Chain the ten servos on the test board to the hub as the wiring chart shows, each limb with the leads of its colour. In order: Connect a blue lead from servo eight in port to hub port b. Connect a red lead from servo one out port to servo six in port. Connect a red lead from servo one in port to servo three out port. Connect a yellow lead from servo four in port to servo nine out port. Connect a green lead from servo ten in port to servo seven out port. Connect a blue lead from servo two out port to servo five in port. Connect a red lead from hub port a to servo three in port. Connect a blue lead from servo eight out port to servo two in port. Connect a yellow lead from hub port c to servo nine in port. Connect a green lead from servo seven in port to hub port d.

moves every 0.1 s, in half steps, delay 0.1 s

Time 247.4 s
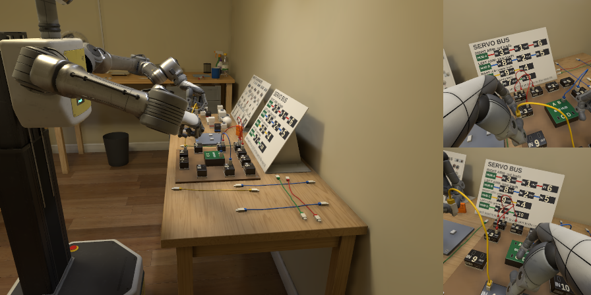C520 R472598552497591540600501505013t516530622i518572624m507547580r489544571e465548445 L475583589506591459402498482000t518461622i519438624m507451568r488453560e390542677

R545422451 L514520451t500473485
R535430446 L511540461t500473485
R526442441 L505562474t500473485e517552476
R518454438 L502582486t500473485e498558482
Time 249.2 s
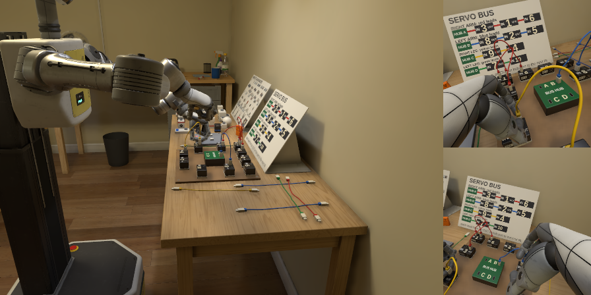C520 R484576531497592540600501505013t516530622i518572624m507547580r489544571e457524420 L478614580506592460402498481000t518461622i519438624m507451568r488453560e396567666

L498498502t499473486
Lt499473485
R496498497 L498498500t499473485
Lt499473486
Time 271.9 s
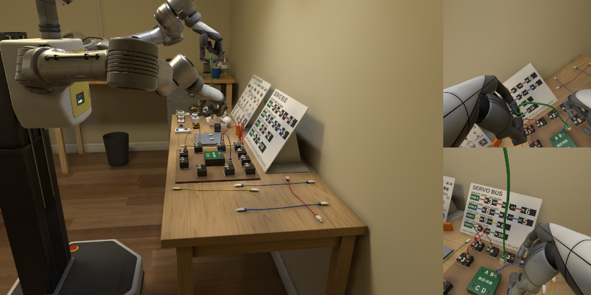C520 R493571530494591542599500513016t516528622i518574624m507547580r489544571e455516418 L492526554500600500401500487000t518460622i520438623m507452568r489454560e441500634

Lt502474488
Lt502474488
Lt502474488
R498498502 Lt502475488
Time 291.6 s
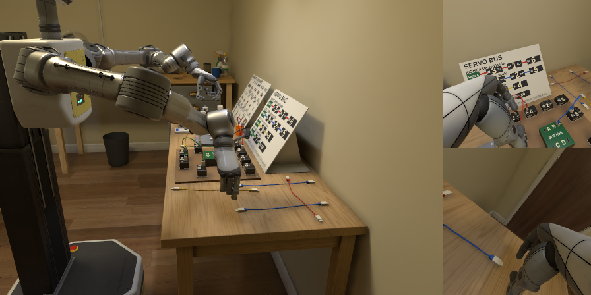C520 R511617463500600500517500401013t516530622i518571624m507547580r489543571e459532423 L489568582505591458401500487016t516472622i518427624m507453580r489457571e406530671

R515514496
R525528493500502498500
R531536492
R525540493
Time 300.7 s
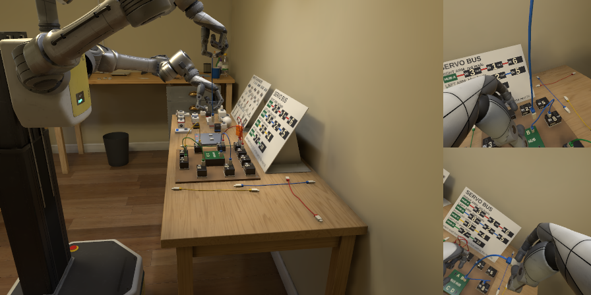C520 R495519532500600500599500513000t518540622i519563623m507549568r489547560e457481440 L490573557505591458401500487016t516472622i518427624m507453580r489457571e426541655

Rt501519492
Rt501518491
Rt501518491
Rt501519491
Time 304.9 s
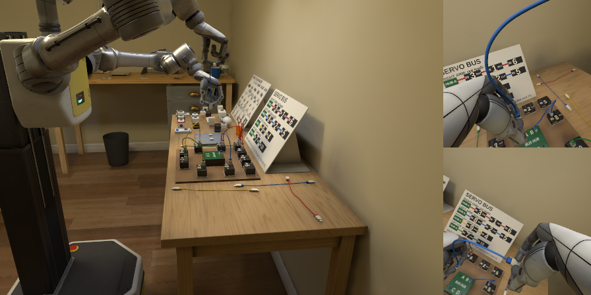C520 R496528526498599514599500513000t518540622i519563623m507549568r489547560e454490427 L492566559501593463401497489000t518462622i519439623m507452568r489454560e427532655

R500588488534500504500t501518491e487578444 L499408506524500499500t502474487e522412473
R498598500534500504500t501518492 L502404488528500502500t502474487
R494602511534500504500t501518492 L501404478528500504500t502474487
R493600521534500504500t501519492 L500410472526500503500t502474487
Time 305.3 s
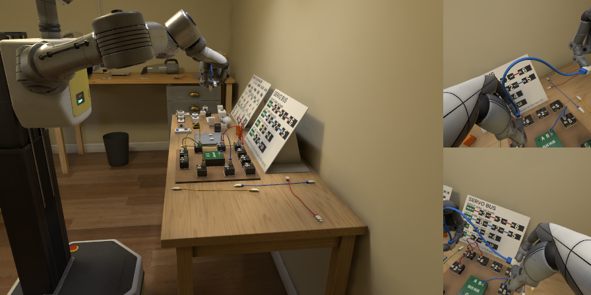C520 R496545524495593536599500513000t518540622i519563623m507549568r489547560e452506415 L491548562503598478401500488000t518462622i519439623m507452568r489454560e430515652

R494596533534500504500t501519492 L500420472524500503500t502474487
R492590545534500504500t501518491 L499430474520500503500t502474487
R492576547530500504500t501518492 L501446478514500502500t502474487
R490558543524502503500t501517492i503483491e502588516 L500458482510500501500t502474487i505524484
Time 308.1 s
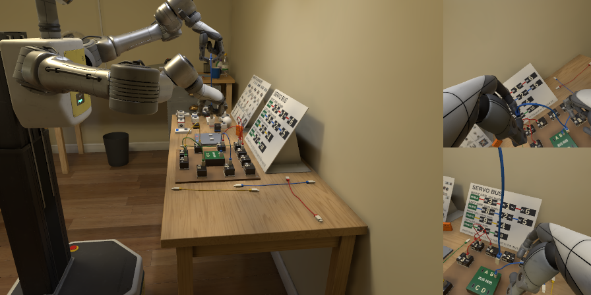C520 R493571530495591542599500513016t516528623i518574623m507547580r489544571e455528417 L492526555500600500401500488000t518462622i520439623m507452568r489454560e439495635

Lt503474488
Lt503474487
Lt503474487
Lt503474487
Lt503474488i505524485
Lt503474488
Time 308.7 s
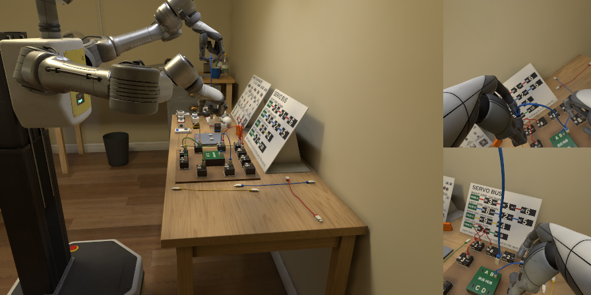C520 R493571530495591542599500513016t516528623i518574623m507547580r489544571e455528417 L492526555500600500401500488000t518462622i520439623m507452568r489454560e439495635

R497502506502502500500 Lt503474487
R498504514502504500500 Lt502474487
R497506524504506499500 Lt502474487
R496508534506508499500e516520528 Lt502474487
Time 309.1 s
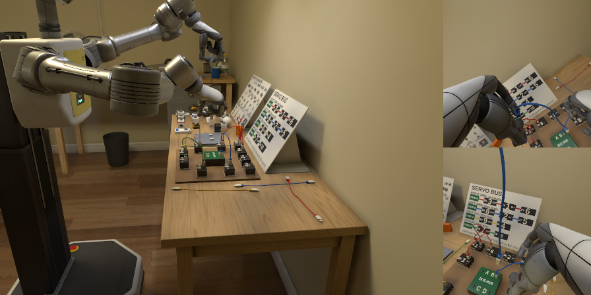C520 R493572531495590543599500511016t516528623i518574623m507547580r489544571e456529418 L492526555500600500401500488000t518462622i519439623m507452568r489454560e439495635

R495510538506508499500 Lt502474487
R495508538 Lt502474487
R494506529 Lt502474487
R496502518500502498500 Lt502474487
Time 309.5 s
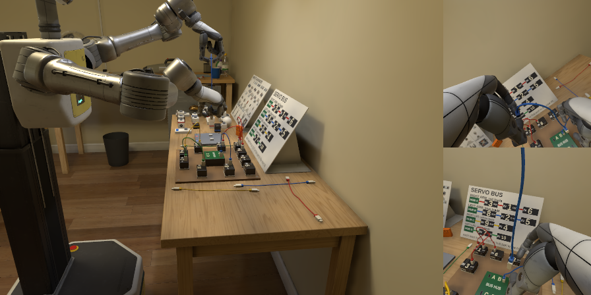C520 R493574538497589546600499507016t516528623i518574623m507547580r489544571e459533424 L492526555500600500401500487000t518462622i519439623m507452568r489454560e439495635

R497500508 Lt502474487
Lt502474487
Lt502474487
Lt502474487
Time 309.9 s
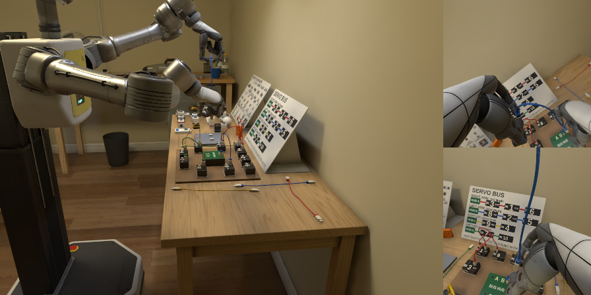C520 R493575541498589546600499506016t516528623i518574623m507547580r489544571e460534427 L492526555500600500401500488000t518462622i519439623m507452568r489454560e439495635

Rt500502500 Lt502474487
Rt501505500i500496501 Lt502474487
Rt501506500 Lt502474487
Rt501506500i500495500 Lt502474487
Rt501506500i501494500 Lt502474487
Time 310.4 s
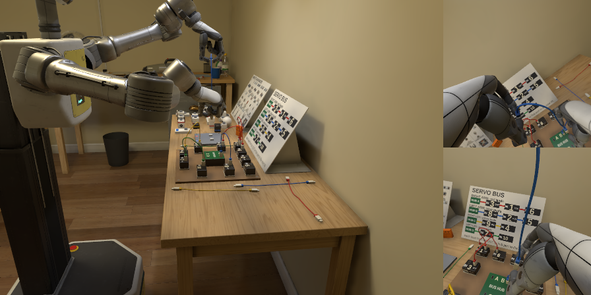C520 R493575541498589546600499506010t517532623i518571624m507547580r489544571e460534427 L492526555500600500401500488000t518462622i519439623m507452568r489454560e439495635

Rt501506500i501494500 Lt502474487
Rt501506500i501494500 Lt502474487
Rt501506500i500494500 Lt502474487
Rt501508497i501491496m500500499r500500499 Lt502474487
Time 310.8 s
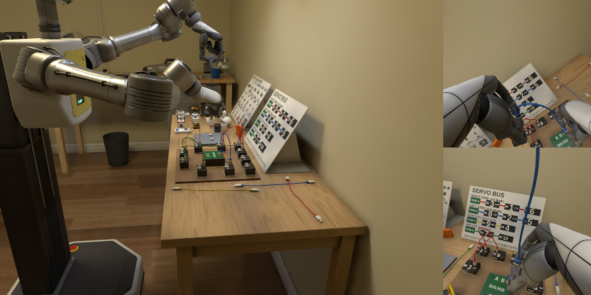C520 R493575541498589546600499506001t518539623i519565625m507547580r489544571e460534427 L492526555500600500401500488000t518462622i519439623m507452568r489454560e439495635

Rt502518491i504482489m500500497r500500497 Lt502474487i505524485
Rt503527485i506474481m500500496 Lt502474487
Rt503526486i503475483r500500497 Lt502474487
Rt503527487i500475484m500500497r500500497 Lt502474487
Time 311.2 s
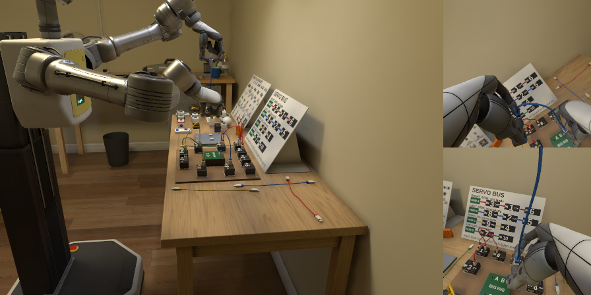C520 R493575541498589546600499506000t518541622i524563623m507547577r489544569e460534427 L492526555500600500401500488000t518462622i519439623m507452568r489454560e439495635

Rt504527487m500500497r500500497 Lt502474487
Rt504528486m500500497r500500497 Lt502474487
Rt504528486m500500497r500501497 L498500500t502474487
R506500499t504527486m500500497r500501497 L504506503498500500500t502474487
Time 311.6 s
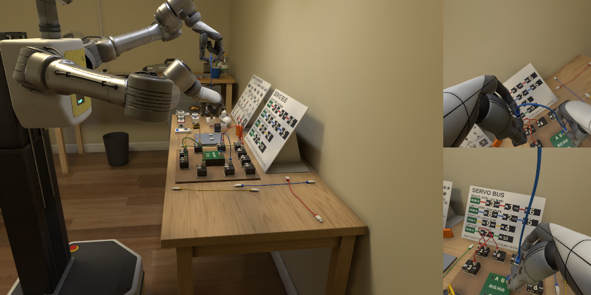C520 R493575541498589546600499506000t518540622i519563623m507547573r489544565e460534427 L492526555500600500401500488000t518462622i519439623m507452568r489454560e439495635

R517502496t504527486m500500497r500501497 L514516504494500499500t502474487
R533504492498498502500t504527486m500501497 L531534510490498499500t502474487
R550506488t504527486r500501498 L547552514484496498500t502474487
R567508483496500501500t504527486m500501498e500488498 L560568518480496497500t502474487e501564524
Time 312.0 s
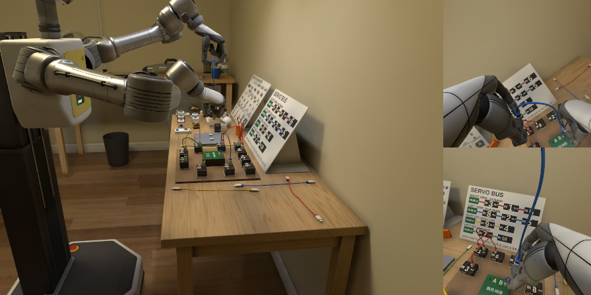C520 R498575540497589545600499507000t518540622i519563623m507547569r489545561e460534426 L497531556500600495401499487000t518462622i519439623m507452568r489454560e439502637

R577510480496500501500t504527486m500501499r500501499e502488502 L570578521476496495500t502474487e499574526
R581510478t504527486e503488506 L574584524474496495500t502474487e497582524
R581512478496500499500t504527486 L574586524474496495500t502474487e498584518
R578514478496500499500t504527486 L570586521474496495500t502474487
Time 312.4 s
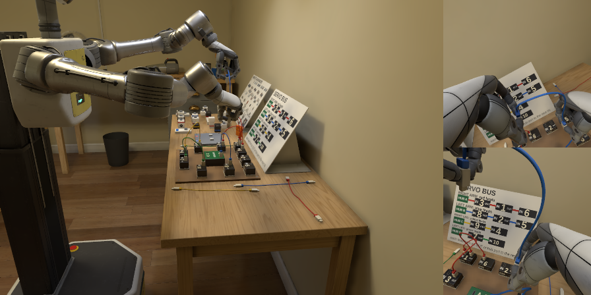C520 R512578536496590543600501507000t518540622i519563623m507549568r489546560e460531427 L510545559502598481401499484000t518462622i519439623m507452568r489454560e439513641

R573516479496498499500t504528486 L568584519474496495500t502474487
R561534484t504528486 L556584515478496495500t502474487
R546554488498500500500t504527486 L541586511484498496500t502474487
R525580493t504527486 L523584507490498497500t502474487
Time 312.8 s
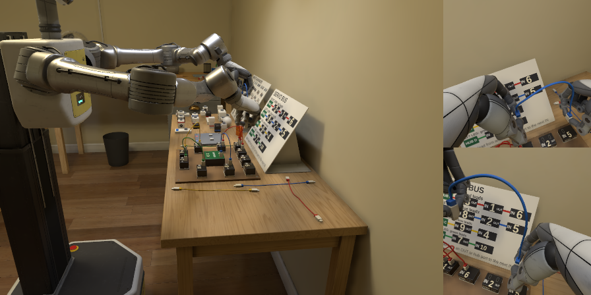C520 R527582532495591541600502509000t518540622i519563623m507549568r489546560e462532429 L524562562504594466402498482000t518462622i519439623m507452568r489454560e438528642

R510594497t504527486e500558518 L510580503t502474487e494552497
R500598498t504528486 L502568500t502474487
R496590499t504528486i505475485 L498552500t502474487
R494574499t504528486 L496534499t502474487
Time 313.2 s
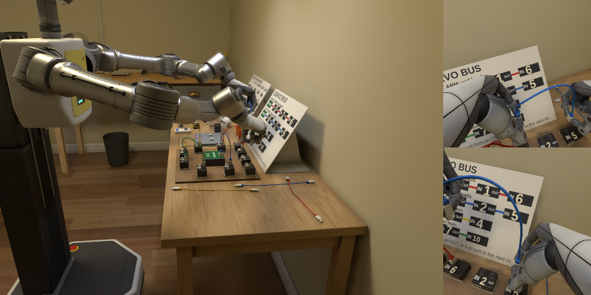C520 R531600531494591540600502509000t518540622i519563623m507549568r489546560e462542432 L527578563505592462402498482000t518462622i519439623m507452568r489454560e437539642

R496556501t504528485 L498514500t502474487
R498534500t504527485 L498502500t502474487
R496520501t504527485 Lt502474487
R498510500t504527486 Lt502474487
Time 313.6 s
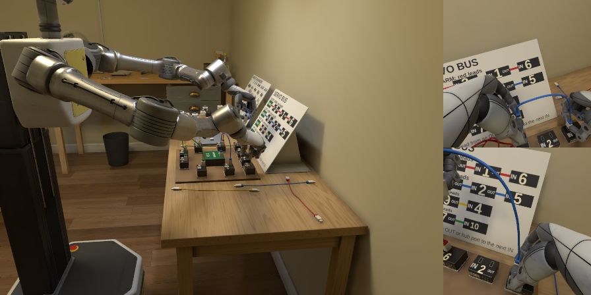C520 R531613531495591540600502508000t518540622i519563624m507549568r489546560e460551434 L527583563506592462402498482000t518462622i519439624m507452568r489454560e437542642

Rt504527486 L498498500t502474487
Rt504527486 Lt502474487
Rt504527486 Lt502474487
Rt504527486 Lt502474487
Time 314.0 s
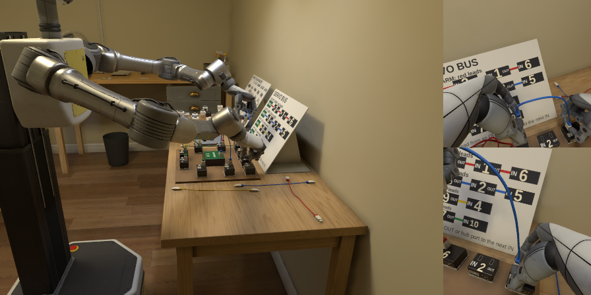C520 R531614531495591541600502508000t518541622i519563623m507549568r489546560e460552434 L527583563506592462402498481000t518462622i519439624m507452568r489454560e437542642

Rt504527486 Lt502474487
Rt504527486 Lt502474487
R498496498t504527486 Lt502474487
Rt504527486 Lt502474487
Rt504527486 Lt502474487
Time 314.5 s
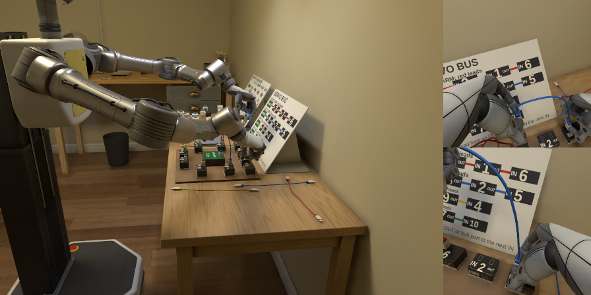C520 R531614531495591541600502508000t518541622i519563623m507549568r489546560e460552434 L527583563506592462402498481000t518462622i519439624m507452568r489454560e437542642

Rt504527486 Lt502474487
Rt504527486 Lt502474487
R498502500498502500500t504527486 Lt502474487
R499512496498506500500t504527486 Lt502474487
R499516496498508500500t504527486 Lt502474487
R498512498t504527486 Lt502474487
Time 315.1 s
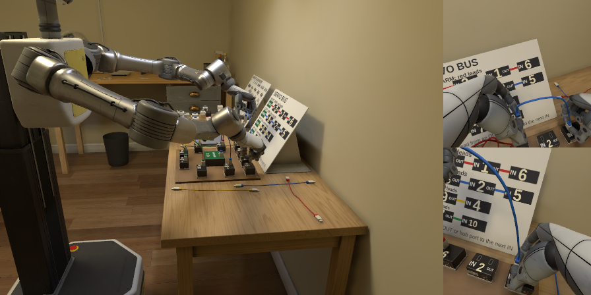C520 R531615531496592540600502506000t518540622i519563624m507549568r489546560e460553434 L527583563506592462402498481000t518462622i519439624m507452568r489454560e437542642

R498508500t504527486 Lt502474487
R496510499t503527486 Lt502474487
R496512499t503527486 Lt502474487
R498514500t503527486 Lt502474487
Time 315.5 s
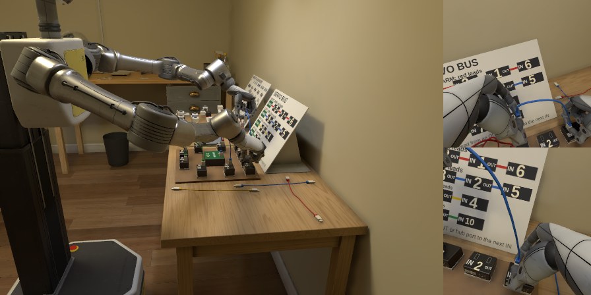C520 R531617530497592540600501504000t518540622i519563624m507549568r489546560e459555435 L527583563506592462402498481000t518462622i519439624m507452568r489454560e437542642

R498516500t503527486 Lt502474487
R496518499t503527486 Lt502474487
Rt503527486 Lt502474487
R496516499t503527486 Lt502474487
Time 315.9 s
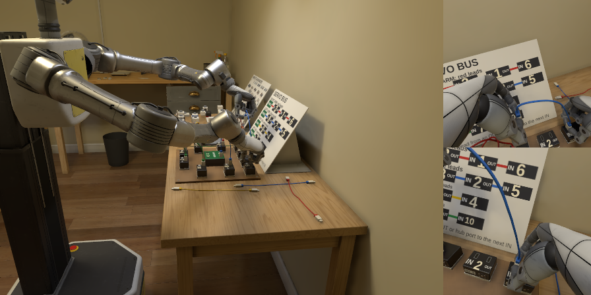C520 R531617530497592540600501504000t518540622i519563624m507549568r489546560e459555435 L527583563506592462402498481000t518462622i519439624m507452568r489454560e437542642

R496514499t503527486 Lt502474487
R496514499t503527486 Lt502474487
R496518499t503527487 Lt502474487
Rt503527487 Lt502474487
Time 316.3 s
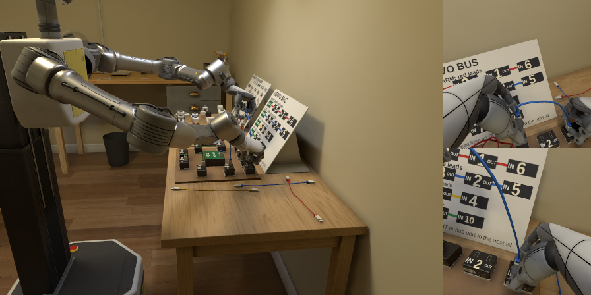C520 R531618530497592540600501504000t518540622i519563623m507549568r489546560e459556435 L527583563506592462402498481000t518462622i519439624m507452568r489454560e437542642

R496520499t503527487i505475484 Lt502474487
Rt503527487 Lt502474487
R496520499t503527487i505475484 Lt502474487
Rt503527487 Lt502474487
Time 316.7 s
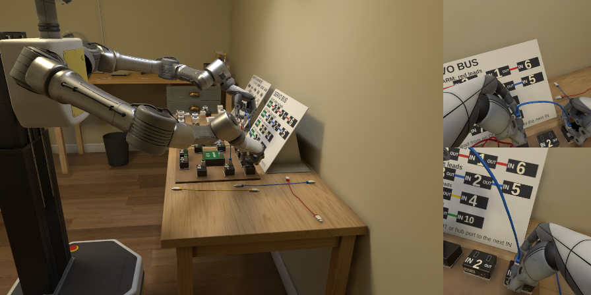C520 R531618530497592540600501504000t518540622i520563623m507549568r489546560e459556435 L527583563506592462402498481000t518462622i519439624m507452568r489454560e437542642

Rt503527487 Lt502474487
Rt503527487 Lt502474487
Rt503527487 Lt502474487
R496516499t503527487 Lt502474487
R496508499t503527487 Lt502474487
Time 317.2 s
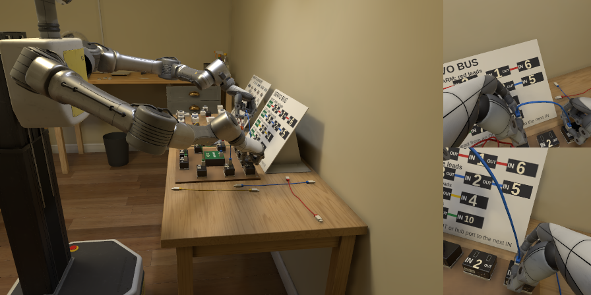C520 R531619530497592540600501504000t518540621i520563623m507549568r489546560e459556435 L527583563506592462402498481000t518462622i519439624m507452568r489454560e437542642

R496502499t501517494i502484492 Lt502474487
Rt500503499i500497499 Lt502474487
R496502499t500500499i501500500 Lt502474487
Rt500499500 Lt502474487
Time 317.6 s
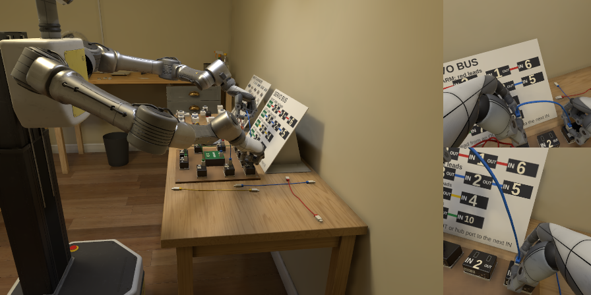C520 R531618530497592540600502504001t518539621i519564623m507549568r489546560e459556435 L527583563506592462402498481000t518462622i519439624m507452568r489454560e437542642

R497496496t500501500 Lt502474487
R497486490t500501500i500499500 Lt502474487
R500472482t500497499i500502499 L496498497t502474487
R501458474t499492500i499506499m500499503r500499503 L497498492t502474487
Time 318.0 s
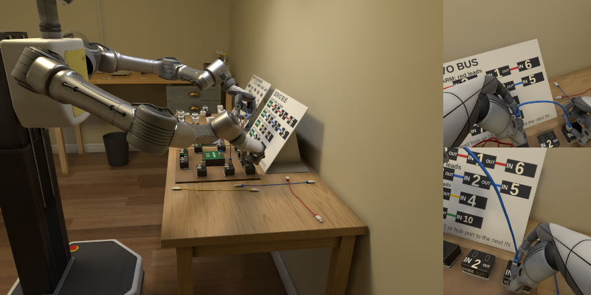C520 R531617529497592539600502504002t518539622i520566624m507549568r489546560e459555434 L528583563506592462402498481000t518462622i519439624m507452568r489454560e437542642

R502444466t498492500i498507499m500498507r500498506 L498498482t502474487
R503430458t499495501i498504501m500498508r500497507e498446466 L502498468t502474487
R506416452m500500507r500499506e497434461 L504500454t502474486
R507408448m500501505r500500505e493426459 L506502442t502474486
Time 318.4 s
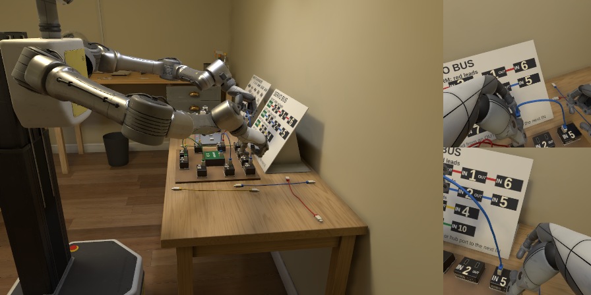C520 R532605522497592540600501504012t516531622i518572623m507546575r489543567e458548428 L528583558505592462402498482000t518462622i519439623m507452568r489454560e438542640

R505406444 L506508438t502474487
R506412440m500500502r500500502 L505524446t502474487
R506424436 L501548460t502474487e511532463
R507440434 L499576478t502474487e502544472
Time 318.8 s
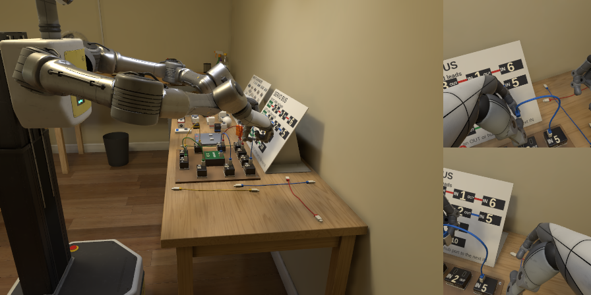C520 R534587510497592540600501504013t516531622i518572624m507547579r489544571e456534418 L529587547505592462402498482000t518461622i519438624m507452568r489454560e443545631

R508452437 L499590490t502474487e495554477
R505468446 L498592500t502474487e490558483
R503478462 L498580500t502474487e490552483
R501486480 L498564502t502474487e492538487
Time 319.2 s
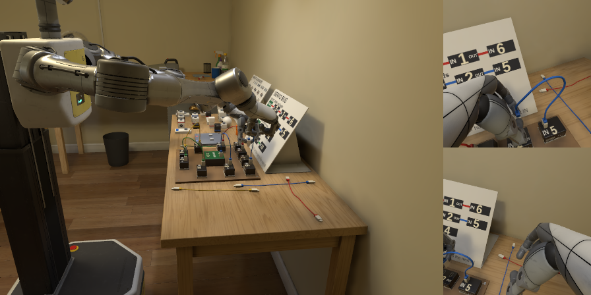C520 R536579497497592540600502504013t516531622i518572624m507547580r489544571e451525411 L530605544505592462402498482000t518461622i519438624m507452568r489454560e443555626

R499492492 L498546502t502474487
R498498498500500500500 L497528504t502474487
L497516504t502474487
Lt502474487
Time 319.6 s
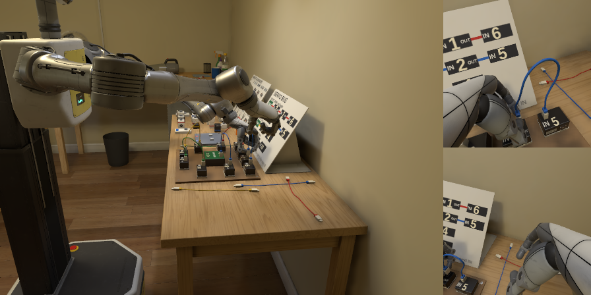C520 R536578495497592540600502504013t516531622i518572624m507547580r489544571e449524409 L530614544505592462402498482000t518461622i519438624m507452568r489454560e441561625

Lt502474487
Lt502474487
Lt502474487
Lt502474487
Lt502474487
R497498504 Lt502474486
R497498506 Lt502474486
Lt502474487
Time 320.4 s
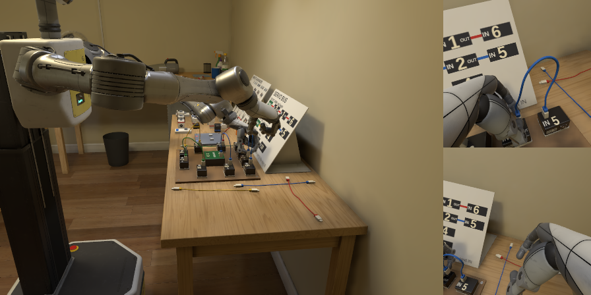C520 R536578495497592540600502504013t516531622i518572624m507547580r489544571e449524409 L530614544506592462402498481000t518461622i519438624m507452568r489454560e441561625

Lt502474487
Lt502474487
Lt502474486
L496504501500496498500t502474486
L493512505500492498500t502474486
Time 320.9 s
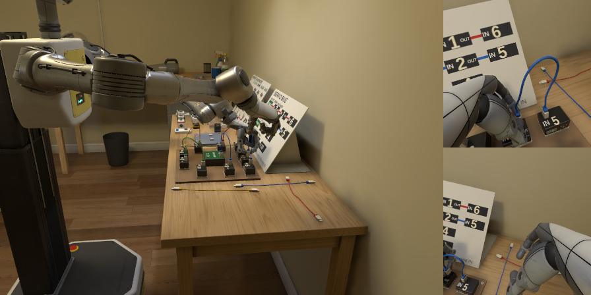C520 R536578496497592540600502504013t516531622i518572624m507547580r489544571e450524409 L530614544506592462402498481000t518461622i519438624m507452568r489454560e441561625

L493514505t502474487
L496510503498496500500t502474487
L496510499t502474487
L498512500t502474487
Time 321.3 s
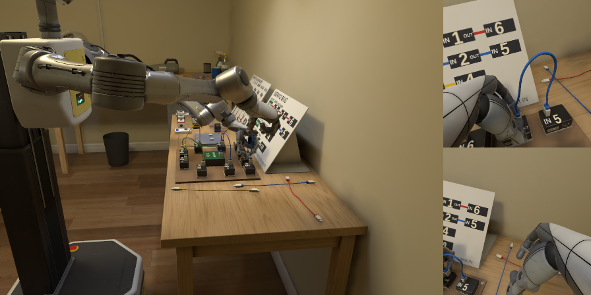C520 R536578496497592540600502504013t516531622i518572624m507547580r489544571e450524409 L529616545508592462403499477000t518461621i520438624m507452568r489454560e440564625

L498514500t502474487
L498516500t502474487
L498518500t502474487
L498518500t502474488
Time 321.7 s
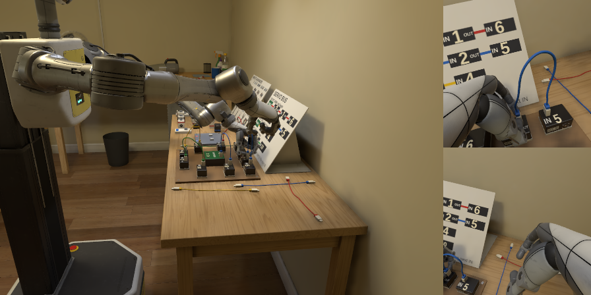C520 R536578496497592540600502504013t516531622i518572624m507547580r489544571e450524410 L529617545508592462403499477000t518461621i520438624m507452568r489454560e439564624

L496518499t502474488
L496516499t502474488
L496514499t502474488
L496516499t502474488
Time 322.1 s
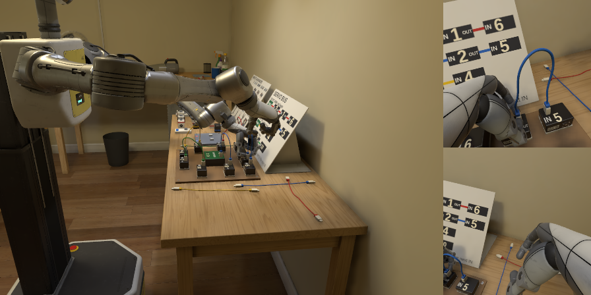C520 R536578496497592540600502504013t516531622i518572624m507547580r489544571e450524410 L529618545508592462403499477000t518461621i520438624m507452568r489454560e439565624

R498498500 L496518499t502474488
Lt502474488
L496518499t503475489i505525483
L496520499t503475489
Lt503475489
Lt503474489i505525484
Lt503474489
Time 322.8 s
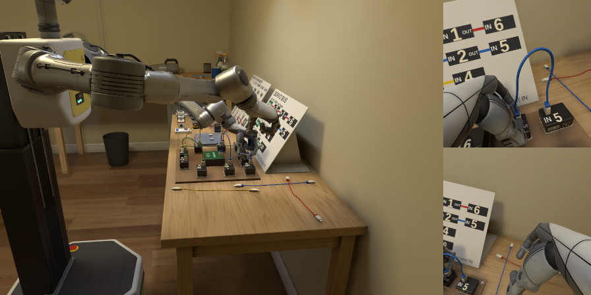C520 R536578496497592540600502504013t516531622i518572624m507547580r489544571e450524410 L530618545509592462403500477001t518462621i519438623m507452568r489454560e439566624

Lt503474489
Lt503474489
R504502497498500500500 L496512499t503474489
R511506489492498499500 L496504499t503475490i505524485
R521516475486498498500 L496502499t502481493i504519489
R531522460478496497500 Lt501487496i502514493
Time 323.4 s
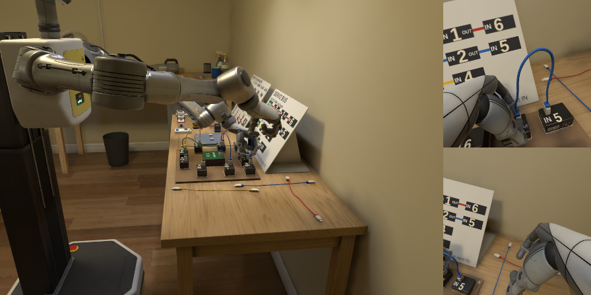C520 R537579494497593537600502505013t516531622i518572624m507547580r489544571e450524410 L530618545508592462403499477001t518462621i519438623m507452568r489454560e439565624

R541530447470496496500 L496502499t500494498i501506497
R548534440466496496500 L496500501t500500499i501500500
R555538435465494493500e524502533 L495496505t500501500
R555540433463494493500 L494488511
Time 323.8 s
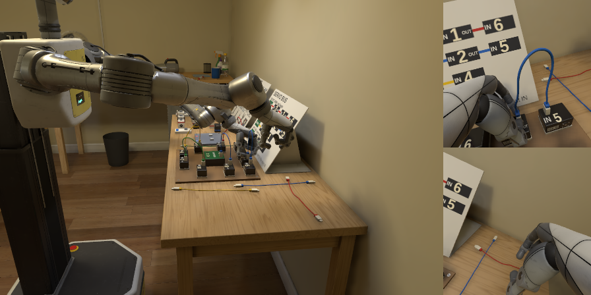C520 R548587480498599514600501509013t516531622i518572624m507547580r489544571e454524415 L529618545508592462403499477003t518463621i520437624m507452568r489454560e439565624

R555540433461494493500 L493472519i500500499
R553542434461496493500 L492460527t500502499i500499499
R553540434463496493500 L494444533t499505500i499494500m500500501r500501501
R553544434463496493500 L495434540t499506501i498492501m500501506r500502505
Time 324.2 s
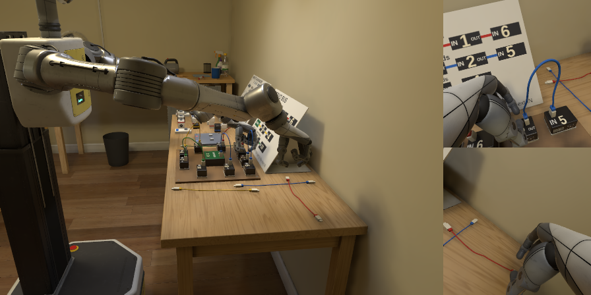C520 R559595466501600491599500512013t516531622i518572624m507547580r489544571e457525420 L529612549508592462403499477004t517464621i520436623m507452568r489454560e438563627

R550548438465494493500 L494420546m500502508r500501506e501444542
R545556445469494494500e527540558 L491410551i499498500m500501508r500501506
R536558456476496495500 L485408553i500499500m499500506r500501506
R526554467482498496500 L475412553500502502500t500501500
